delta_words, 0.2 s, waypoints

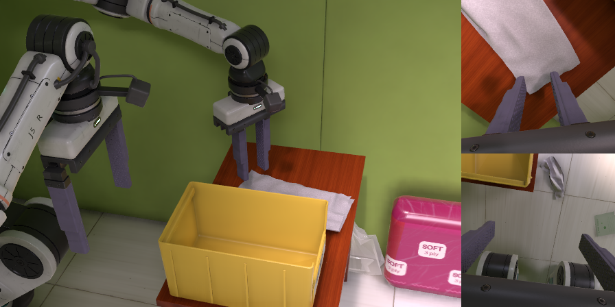R -213 554 634, 0 100 0, -28 0 -96, 128. L 3 708 916, 1 100 2, -81 2 -59, 38. Camera 1107, -3 59 81, 100 6 0

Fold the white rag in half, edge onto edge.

L left 1 up 1 near 4 cw 18 close 6
